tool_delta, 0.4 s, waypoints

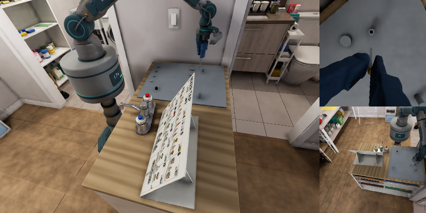R 230 468 914, 0 100 0, 39 0 -92, 7. Base. Camera 615, -6 70 71, 100 8 0

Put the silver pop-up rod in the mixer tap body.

R352545497500500500493 B500500500
